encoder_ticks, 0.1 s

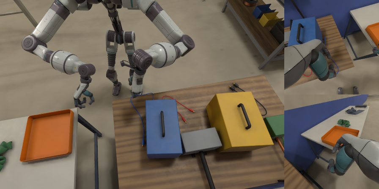R joints 75 36 -87 111 23 -90 145, 706 -54 173, 43 35 -83, 56 -83 -6, 13, tips 24 34 134, 26 82 135, 9 54 92. L joints 47 50 -26 116 64 -100 70, 595 249 286, -28 -44 -85, -85 -30 44, 13, tips 24 -34 133, 26 -82 135, 9 -54 93. Torso joints 559. Base. Camera 1080 442 1148, -46 -12 -88, -14 99 -6
2906,2455,1061,3313,2308,1020,3699,13,24,34,134,26,82,135,9,54,92,2585,2619,1750,3366,2778,913,2847,13,24,-34,133,26,-82,135,9,-54,93,559,0,0,2048

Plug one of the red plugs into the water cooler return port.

2906,2454,1061,3312,2308,1020,3699,13,25,33,133,26,81,136,9,54,93,2585,2618,1750,3365,2778,914,2847,13,24,-34,133,26,-83,135,9,-54,93,559,-8,27,2047
